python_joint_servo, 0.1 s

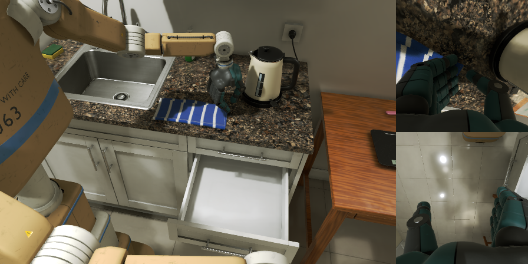R joints 51 13 51 14 -100 -84, 663 -241 1032, 0 0 -100, 0 100 0, 156, tips 0 -96 181, 43 93 184, 14 93 184, -14 93 184, -43 93 184. L joints 19 46 64 42 -82 -163, 514 601 957, 12 6 -99, 86 50 14, 20, tips 0 25 180, 43 -21 183, 14 -21 183, -14 -21 183, -43 -21 183. Torso joints 719. Camera 595 -426 1784, -14 69 -71, 98 20 0
right.servo_j([0.884, 0.221, 0.897, 0.252, -1.753, -1.460])
right.gripper.move(0.156)
right.move_thumb(0.000, -0.096, 0.181)
right.move_index(0.043, 0.093, 0.184)
right.move_middle(0.014, 0.093, 0.184)
right.move_ring(-0.014, 0.093, 0.184)
right.move_little(-0.043, 0.093, 0.184)
left.servo_j([0.340, 0.807, 1.121, 0.733, -1.436, -2.837])
left.gripper.move(0.020)
left.move_thumb(0.000, 0.025, 0.180)
left.move_index(0.043, -0.021, 0.183)
left.move_middle(0.014, -0.021, 0.183)
left.move_ring(-0.014, -0.021, 0.183)
left.move_little(-0.043, -0.021, 0.183)
torso.move(0.719)

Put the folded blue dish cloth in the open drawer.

right.servo_j([0.883, 0.221, 0.899, 0.253, -1.754, -1.460])
left.servo_j([0.314, 0.845, 1.214, 0.766, -1.488, -2.791])
